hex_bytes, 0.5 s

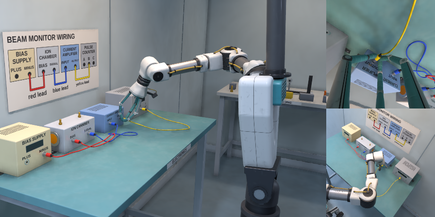R -168 483 1597, -41 90 12, -28 0 -96, 5, tips 0 -19 198, 1 2 198, -6 1 200. Base. Camera 525, 1 26 97, 100 -4 0

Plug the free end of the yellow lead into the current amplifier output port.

79F7F281E800800800A638008857AC7787AD7748897AD771800800800
